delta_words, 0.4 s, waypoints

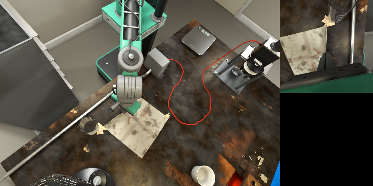R 29 662 179, 0 100 0, -80 0 60, 2. Camera 1579, 14 92 37, 99 -15 0

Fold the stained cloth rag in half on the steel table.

R right 28 down 13 near 20 tipnear 3 close 2
